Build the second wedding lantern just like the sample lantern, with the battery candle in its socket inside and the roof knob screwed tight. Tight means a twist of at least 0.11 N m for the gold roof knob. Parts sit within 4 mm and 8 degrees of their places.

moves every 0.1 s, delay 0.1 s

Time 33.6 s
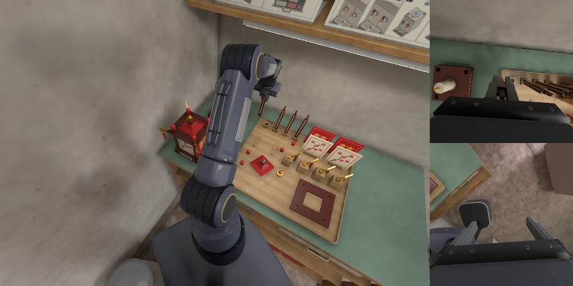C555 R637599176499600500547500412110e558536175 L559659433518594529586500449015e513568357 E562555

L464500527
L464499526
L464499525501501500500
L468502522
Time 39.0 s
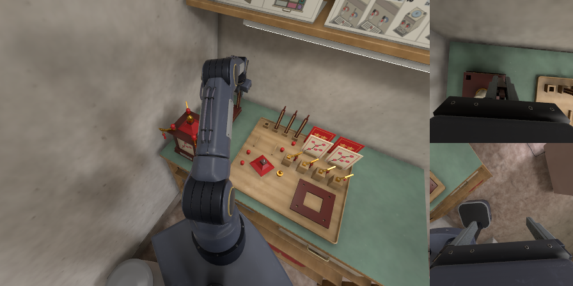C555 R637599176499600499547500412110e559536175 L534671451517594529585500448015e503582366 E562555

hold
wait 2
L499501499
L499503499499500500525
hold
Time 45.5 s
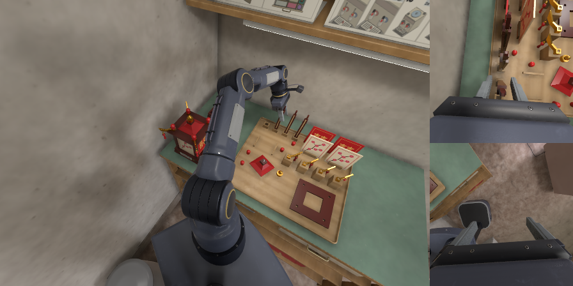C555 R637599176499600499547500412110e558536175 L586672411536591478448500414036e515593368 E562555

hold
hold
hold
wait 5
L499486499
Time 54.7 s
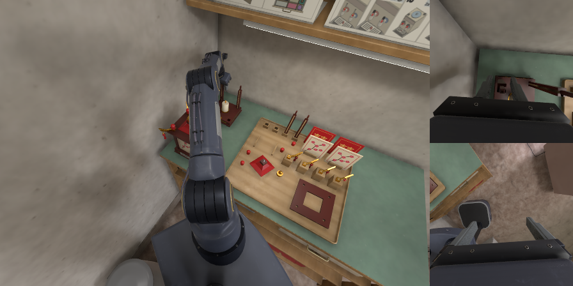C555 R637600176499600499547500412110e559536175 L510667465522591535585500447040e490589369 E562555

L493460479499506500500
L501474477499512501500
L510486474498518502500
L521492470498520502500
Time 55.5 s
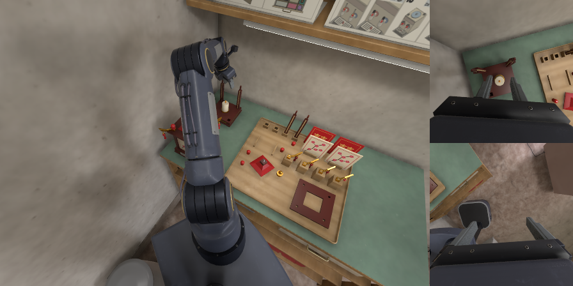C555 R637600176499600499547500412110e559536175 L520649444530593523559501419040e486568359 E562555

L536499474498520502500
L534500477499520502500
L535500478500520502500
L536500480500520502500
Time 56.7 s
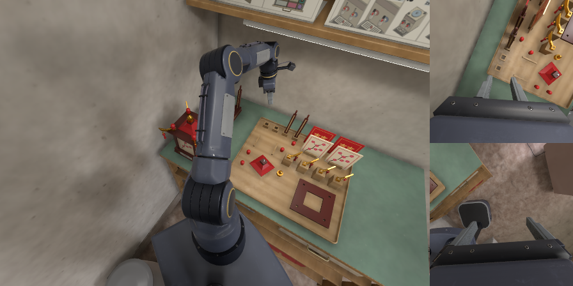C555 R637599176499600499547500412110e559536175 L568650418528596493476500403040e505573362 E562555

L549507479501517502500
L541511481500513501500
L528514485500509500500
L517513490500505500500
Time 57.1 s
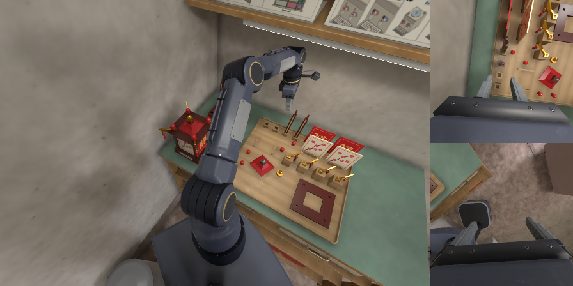C555 R636599176499600499547500412110e558536175 L589654408522597487451499413040e522582362 E562555

L509509494
L503505497
hold
hold
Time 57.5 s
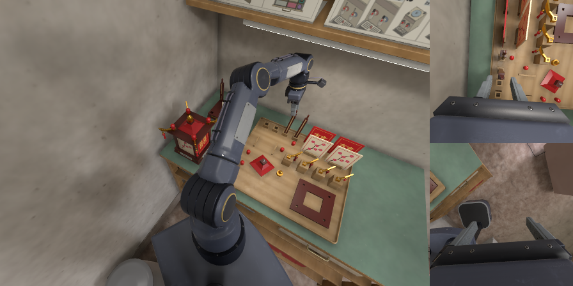C555 R636599176499600500547500412110e558536175 L593658406522597486449499414040e524584362 E562555

hold
hold
L502508498500501500500
L504518496
L504523496
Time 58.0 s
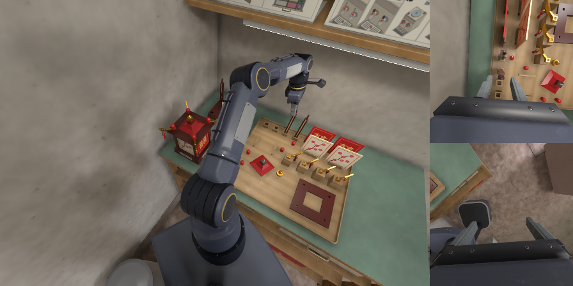C555 R636599176499600500547500412110e558536175 L593659406522597486448499414040e524584363 E562555

L503523496501500499500
L503523497
L504522496
L503513498
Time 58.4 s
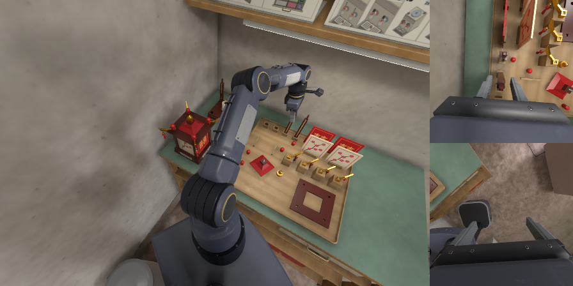C555 R636599176499600500547500412110e558536175 L595669405522597487448500415040e525588364 E562555

hold
L499499499
L499499499500500500460
hold
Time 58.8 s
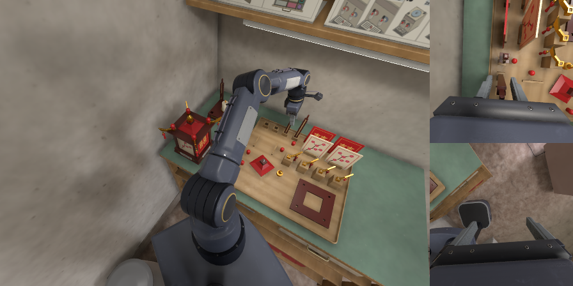C555 R636599176499600500547500412110e558536175 L596672404522597487448500415040e526590364 E562555

hold
hold
hold
hold
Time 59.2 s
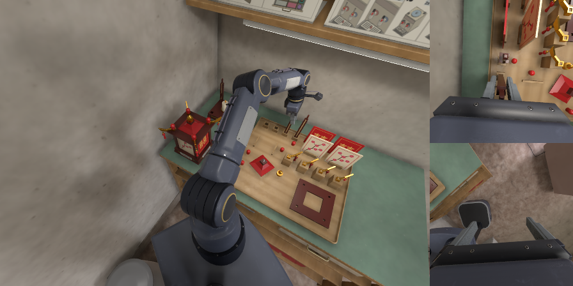C555 R636599176499600500547500412110e558536175 L596672404522597487448500415016e526590364 E562555

hold
hold
L499486499
L498474500500499500500
L496471500500494500500
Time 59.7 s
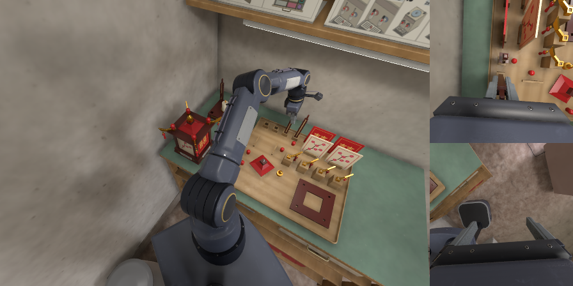C555 R636599176499600499547500412110e558536175 L596671404522597486448500415016e526589364 E562555

L493479501500488500500
L486485502500483500500
L478489504500481500500
L470491505500480500500
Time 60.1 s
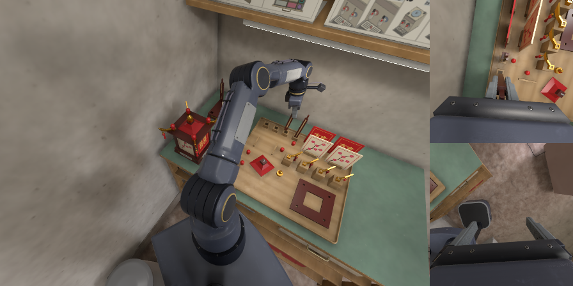C555 R636599176499600499547500412110e558536175 L594662405524597490461500408016e522581362 E562555

L467493506499480500500
L464493506499480500500
L462495506500480500500
L464495506500480500500
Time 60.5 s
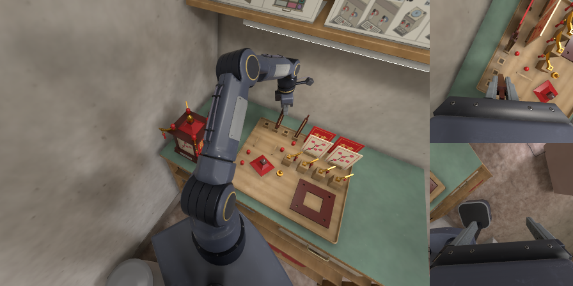C555 R636599176499600499547500412110e558536175 L581659408526597497489500401016e513572360 E562555

L467496506500479500500
L471497506500480501500
L473497505500480501500
L474496505500480500500
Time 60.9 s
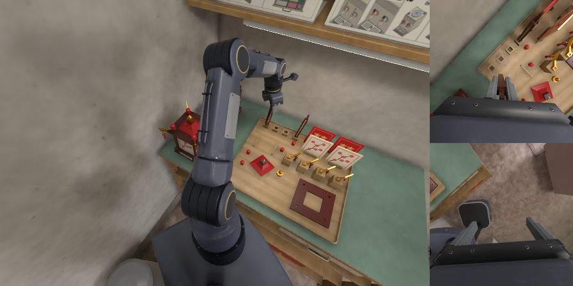C555 R637599176499600499547500412110e559536175 L567658410525597504518500402016e506564356 E562555

L474496505500480500500
L474497504500480500500
L475498504500480500500
L475498504500480500500
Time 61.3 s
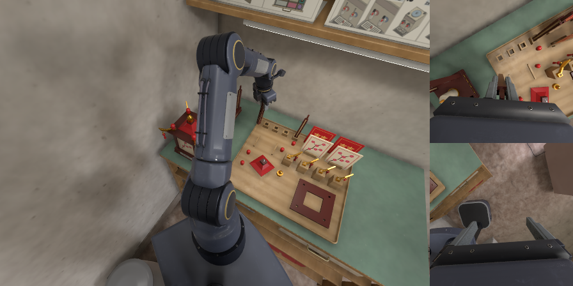C555 R637599176499600499547500412110e559536175 L557657413523597511545500411016e502559352 E562555

L475498505500480500500
L474498505500480500500
L475497505500480500500
L475497506500480500500
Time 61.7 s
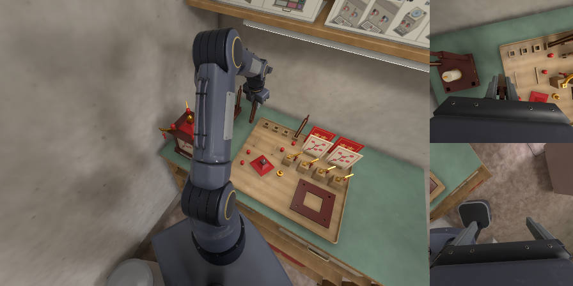C555 R637599176499600499547500412110e559536175 L547656415519597517569500427016e501556349 E562555

L476498506500480501500
L477499507500480501500
L478499508500480500500
L478499509501480500500
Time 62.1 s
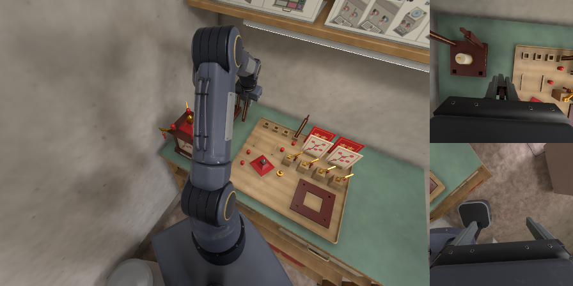C555 R637599176499600499547500412110e559536175 L536656418512597522588500453016e501554347 E562555

L478499509501480500500
L479499509500480500500
L479500509500480500500
L479500508500480500500
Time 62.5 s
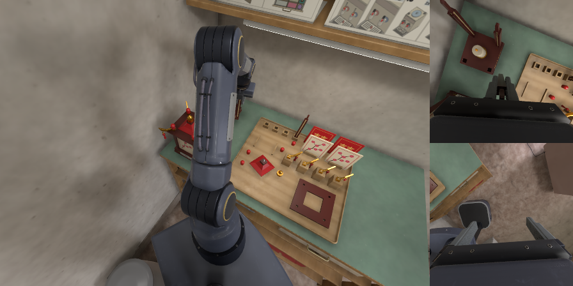C555 R637599176499600499547500412110e559536175 L528656421506597525597500477016e502553347 E562555

L480500508500481500500e501502503
L480500509500480500500
L479500509500480500500
L479501508500480500500
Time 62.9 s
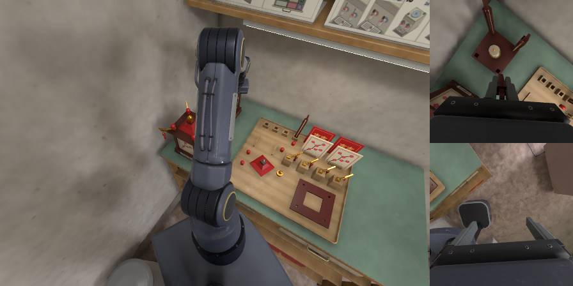C555 R637599176499600500547500412110e559536175 L519656425498597525600500509016e504555348 E562555

L479501508501480500500
L480501509501480500500
L480501509500480500500
L480501510500480500500
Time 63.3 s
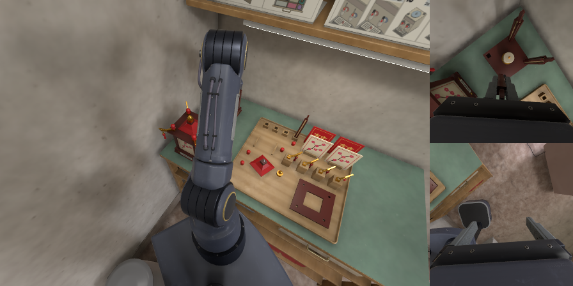C555 R637599176499600500547500412110e559536175 L511657429491597524593500537016e506558351 E562555

L479501510500480500500
L480501511500480500500
L481502511500480500500
L481502512500479500500
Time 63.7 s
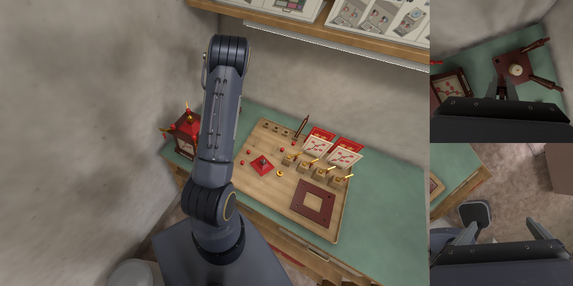C555 R637599176499600500547500412110e559536175 L504658433485597521581500559016e507561353 E562555

L482503513500480500500
L483504512500482500500
L486506509501486500500
L489508507501490500500
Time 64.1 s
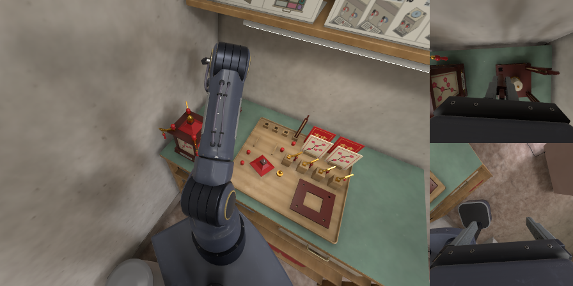C555 R637599176499600500547500412110e559536175 L497659438480597516562500579016e508569358 E562555

L493509504500494500500
L496506502500497500500
hold
hold
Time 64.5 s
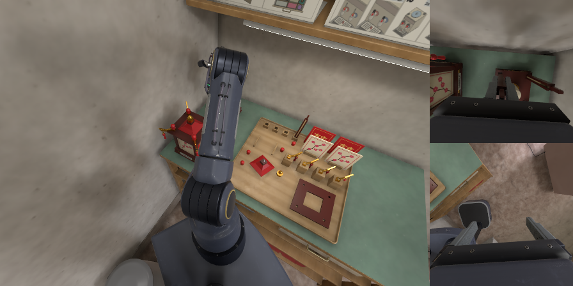C555 R637599176499600499547500412110e559536175 L493663440478597514553500585016e508573361 E562555

L500499498500500500500
hold
hold
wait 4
L497501500
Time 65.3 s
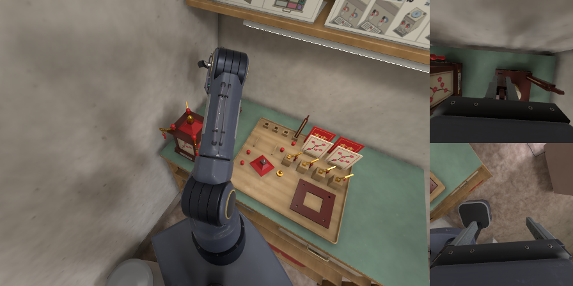C555 R637599176499600499547500412110e559536175 L493663440478597514553500585016e508573361 E562555

L495503500
L496504500
L499503499
L500503499
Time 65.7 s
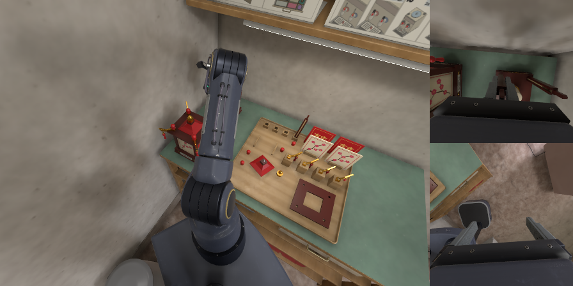C555 R637599176499600499547500412110e559536175 L492665441478597514553500585016e508574362 E562555

L500503499
L499502499
L499503499
L499504499
L499505499
hold
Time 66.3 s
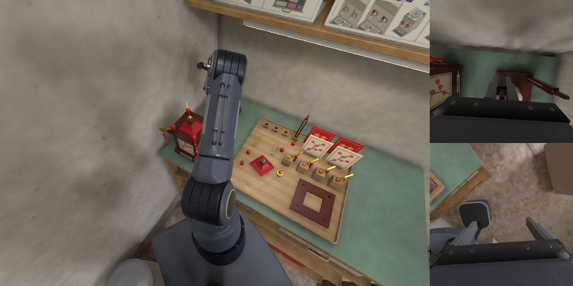C554 R637600176499600500547500412110e559536176 L492665441478597514553500585016e508575363 E562555

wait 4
L499502499
L500499499
L500499498
L501499498
L500499498
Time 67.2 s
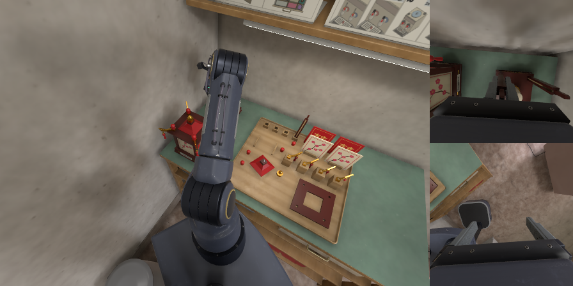C555 R637599176499600499547500412110e559536175 L492665440478597514553500585016e508574362 E562555

L500500499
L499502499
L499503499
hold
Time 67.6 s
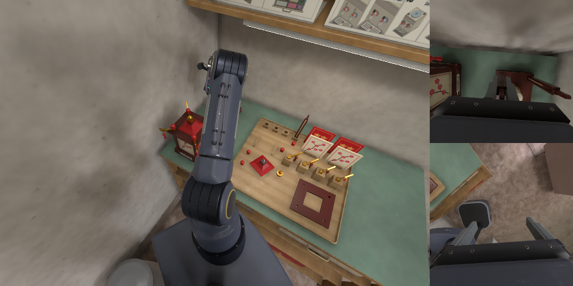C555 R637599176499600499547500412110e559536175 L493666440478597514553500585016e508574362 E562555

hold
L500499499499500500500
hold
hold
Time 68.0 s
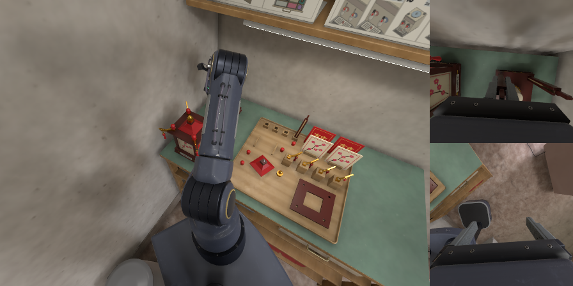C555 R637599176499600499547500412110e559536175 L493666440478597513553500585016e508575362 E562555

hold
L499501498
L499504498
L499506498
L499506498
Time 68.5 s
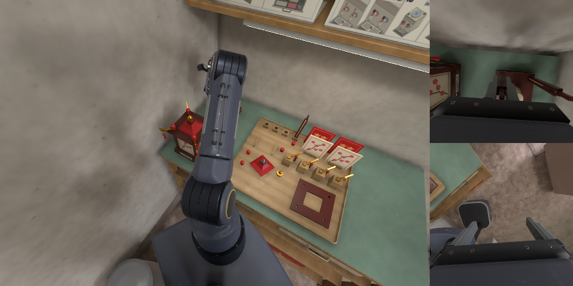C555 R637599176499600499547500412110e559536175 L493668440479597514553500585016e508575363 E562555

L499505498
L499505498
L499504498
L499504499
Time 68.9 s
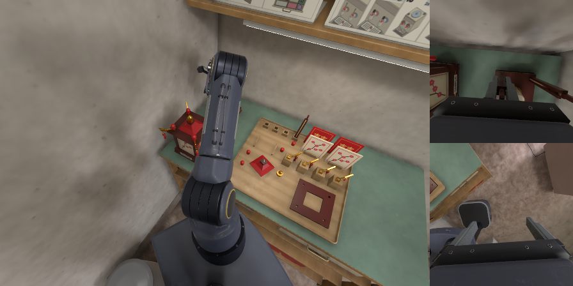C555 R637599176499600499547500412110e559536175 L493670440479597514553499585016e508576363 E562555

L499505499
L499505498
L499505498
hold
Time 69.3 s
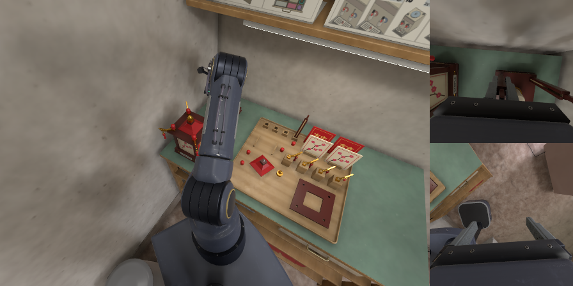C554 R637600176499600500547500412110e559536176 L493671441479597514553499585016e508577364 E562555

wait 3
L499503499
L499501499500500500524
hold
hold
L499500499
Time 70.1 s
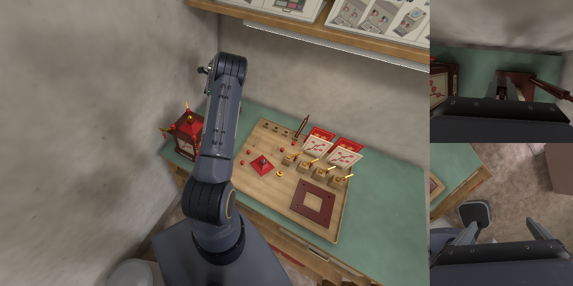C555 R637599176499600499547500412110e559536175 L493671440478597514553500585020e508577364 E562555

hold
hold
hold
hold
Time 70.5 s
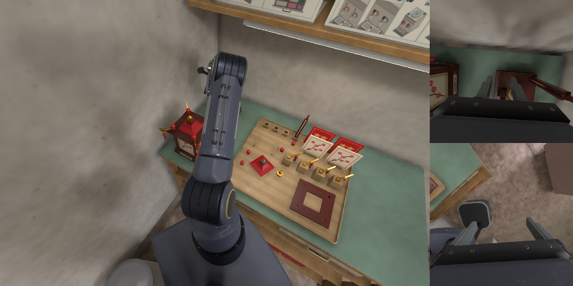C555 R637599176499600499547500412110e559536175 L493671440478597514553500585040e508577363 E562555

L501483498500501500500
L504466496500502500500
L508453494500503500500
L512454492500505500500
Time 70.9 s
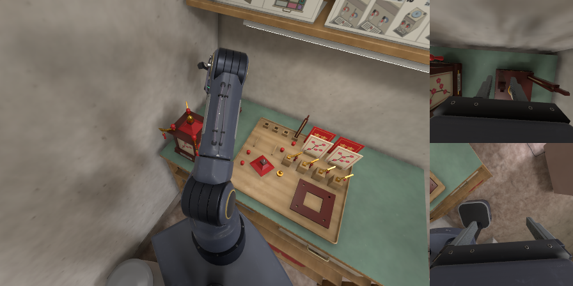C555 R637599176499600499547500412110e559536175 L494660439479597514555500584040e508570360 E562555

L517467491500509500500
L521483489499514500500
L527492486499517499500
L533494484499518499500
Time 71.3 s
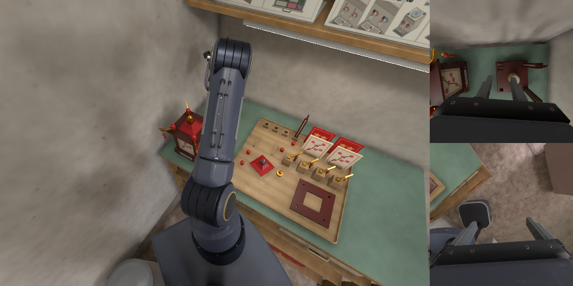C555 R637599176499600499547500412110e559536175 L501651436481597517566500575040e509564355 E562555

L538495482499519499500
L541497482499519499500
L541498481499519499500
L541498481499519499500
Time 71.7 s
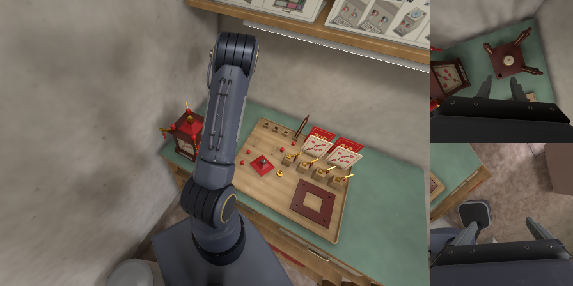C555 R637599176499600499547500412110e559536175 L517650429487597520584500555040e510558350 E562555

L542498481499519499500
L544499482499519500500
L545500482499519500500
L546500481498519500500
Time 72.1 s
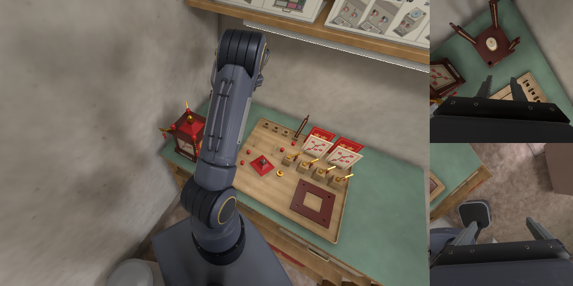C555 R637599176499600499547500412110e559536175 L535649422493598521596500529040e513555346 E562555

L547501481498519500500
L549501482499518499500
L551502481499519499500
L550501481499519500500
